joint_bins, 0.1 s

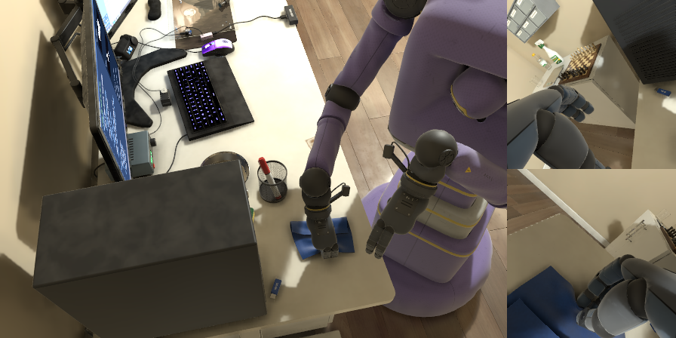R joints 23 17 -20 84 38 -64 -28, 511 -183 17, -3 -1 -100, 74 68 -3, 0, tips 17 30 106, 26 46 108, 7 46 108. L joints 53 -13 -45 88 -1 -104 46, 523 -58 266, 0 0 -100, -100 0 0, 83, tips 17 11 104, 26 -92 107, 7 -92 107. Torso joints 363. Camera 982 3 1095, -44 -37 -82, -57 82 -7

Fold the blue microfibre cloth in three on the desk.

127 128 129 131 129 128 128 0 129 133 127 128 124 127 128 126 128 128 128 128 128 128 128 128 255 128 128 128 128 128 128 128 128 128 128
